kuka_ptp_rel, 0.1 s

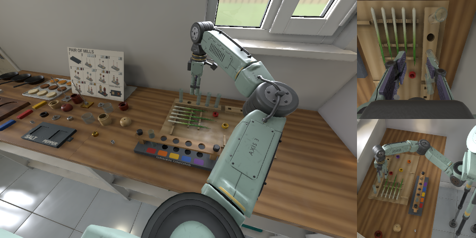R joints 30 107 -79 71 104 -106 -45, 806 76 156, -1 0 -100, 100 0 -1, 44. Torso joints 618. Base. Camera 235 20 500, 68 18 -71, 25 -97 0

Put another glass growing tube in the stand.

PTP_REL {A1 -1.55, A2 -0.46, A3 -0.56, A4 -4.13, A5 -1.32, A6 -0.06, A7 -2.88}
